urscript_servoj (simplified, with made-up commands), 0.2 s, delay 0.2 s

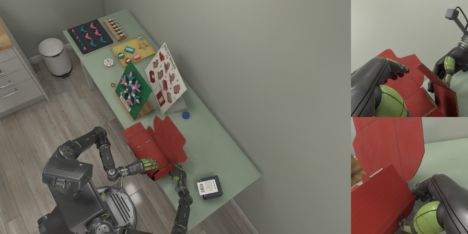R joints 85 48 -118 85 18 28 125, 525 -102 900, -23 83 -50, 94 33 11, 39, tips 15 31 125, 21 81 129, 4 90 126, -12 95 122, -27 94 108. L joints 46 25 -89 132 -39 -84 78, 411 -37 956, 73 -25 -63, -60 19 -78, 96, tips 15 13 123, 21 -105 124, 4 -106 125, -12 -107 122, -28 -101 104. Torso joints 398. Base. Camera 171 -390 2444, 34 33 -88, 82 -57 10
right: servoj([1.4913, 0.8303, -2.0593, 1.4751, 0.3116, 0.4954, 2.1737])
right: rq_move(150)
right: set_thumb([0.015, 0.031, 0.125])
right: set_index([0.021, 0.081, 0.129])
right: set_middle([0.004, 0.090, 0.126])
right: set_ring([-0.012, 0.095, 0.122])
right: set_little([-0.027, 0.094, 0.108])
left: servoj([0.7991, 0.4307, -1.5529, 2.2993, -0.6808, -1.4654, 1.3594])
left: rq_move(0)
left: set_thumb([0.015, 0.013, 0.123])
left: set_index([0.021, -0.105, 0.124])
left: set_middle([0.004, -0.106, 0.125])
left: set_ring([-0.012, -0.107, 0.122])
left: set_little([-0.028, -0.101, 0.104])
set_torso([0.398])
set_base([0.000, 0.000, 0.0000])

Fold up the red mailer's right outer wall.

right: servoj([1.4983, 0.8538, -2.0557, 1.5435, 0.3328, 0.4114, 2.1844])
right: rq_move(102)
right: set_thumb([0.015, 0.014, 0.124])
right: set_index([0.021, 0.084, 0.125])
right: set_middle([0.004, 0.084, 0.125])
right: set_ring([-0.012, 0.081, 0.122])
right: set_little([-0.027, 0.083, 0.110])
left: servoj([0.8256, 0.4353, -1.5547, 2.2830, -0.6556, -1.4495, 1.3773])
left: set_thumb([0.015, 0.012, 0.123])
left: set_middle([0.004, -0.105, 0.125])
left: set_ring([-0.012, -0.106, 0.122])
left: set_little([-0.028, -0.103, 0.102])
